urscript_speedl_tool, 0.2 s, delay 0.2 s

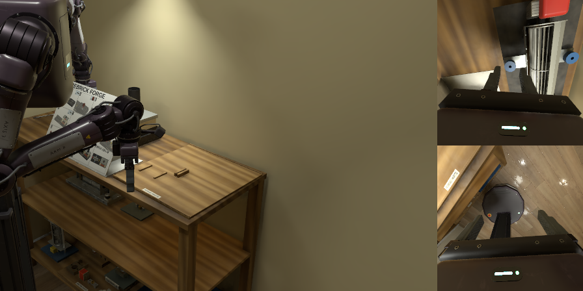R -222 588 1047, 0 100 0, 21 0 -98, 110. L -593 667 1847, 0 100 0, 78 0 62, 38. Base. Camera 776, 2 41 91, 100 -6 0

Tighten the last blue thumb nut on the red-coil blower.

speedl(in_tool([0.000, 0.000, 0.000, 0.00, 0.00, 0.00]), a=5) # right
rq_move(0) # right
speedl(in_tool([-0.003, -0.003, -0.062, 0.00, 0.01, -0.31]), a=5) # left
rq_move(69) # left
set_base([0.000, 0.000, 0.00])
